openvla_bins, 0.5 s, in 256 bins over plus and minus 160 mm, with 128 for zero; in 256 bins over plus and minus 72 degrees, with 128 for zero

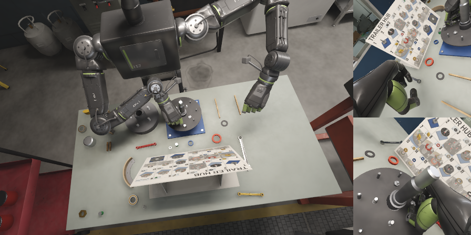R 3 10 914, 16 38 91, 51 76 -41, 2, tips 17 34 106, 18 60 107, 7 43 68, -9 40 60, -21 39 55. L 314 -48 801, 12 40 91, 54 -80 28, 8, tips 18 -30 106, 18 -63 108, 7 -43 74, -10 -40 66, -22 -39 60. Base. Camera 1761, -11 -40 -91

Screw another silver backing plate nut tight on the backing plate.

128 128 129 116 91 43 17 129 127 128 128 129 128 128 128 128 128 128 128 128 128 128 128 128 128 128 128 128 20 128 128 128 128 128 128 128 128 128 128 128 128 128 128 128 128 128 128
